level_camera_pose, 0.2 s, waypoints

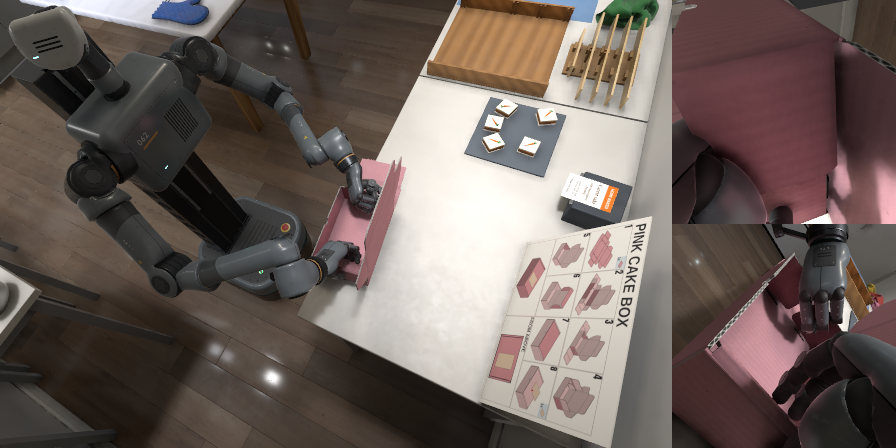R -132 910 326, 30 95 -7, 37 -5 93, 37, tips 17 21 124, 26 76 124, 6 72 125, -14 68 121. L -22 930 515, 83 48 -28, 31 2 95, 0, tips 15 -33 107, 24 -47 107, 6 -47 66, -13 -42 57. Base. Camera 1768, -15 89 44, 99 17 0
R467728331530595493537495593037t500500500i500500500m500500500r500500500 L495732379583548472531502595000t500500500i500500500m500500500r500500500 B500500500

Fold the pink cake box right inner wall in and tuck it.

R467731330526595483538506592034t499502499i500499500 L494735379584545471532502595000t506478488i499514487m500502500r500501501
